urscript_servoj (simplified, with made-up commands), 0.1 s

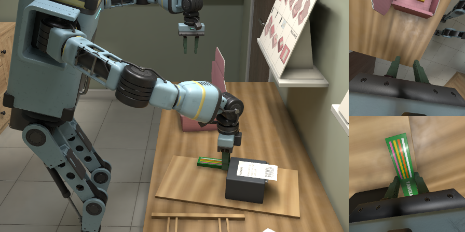R joints 89 43 -94 65 84 -69 -140, 561 -374 25, 0 0 -100, 29 96 0, 39. L joints 106 47 -91 98 90 -90 -38, 500 258 208, -3 0 -100, -100 -2 3, 36. Torso joints 471. Base. Camera 344 -1471 770, 4 89 -46, 100 -5 -1
right: servoj([1.5548, 0.7589, -1.6367, 1.1379, 1.4682, -1.2085, -2.4434])
right: rq_move(165)
left: servoj([1.8569, 0.8227, -1.5812, 1.7035, 1.5721, -1.5645, -0.6718])
left: rq_move(172)
set_torso([0.471])
set_base([0.000, 0.000, 0.0000])

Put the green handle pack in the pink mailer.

right: servoj([1.5957, 0.7911, -1.6215, 1.2077, 1.4654, -1.2617, -2.3981])
right: rq_move(177)
set_base([0.000, 0.000, -0.0003])
